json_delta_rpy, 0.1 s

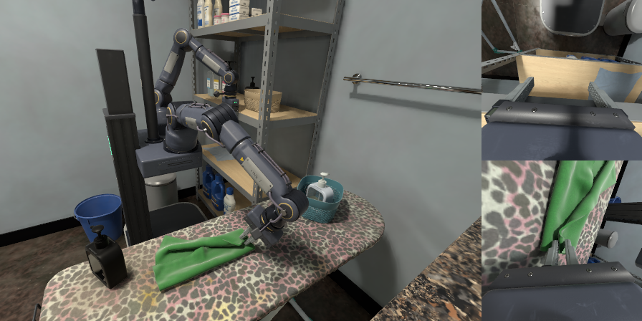R 89 -674 681, -24 53 -81, -34 74 58, 13. L 374 -48 892, 0 0 -100, 0 100 0, 110. Camera -237 -1126 1197, 50 77 -41, 85 -53 4

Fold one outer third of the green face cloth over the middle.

{"right": {"position": {"x": 1.0, "y": -1.3, "z": 4.4}, "grip": 0.27}}
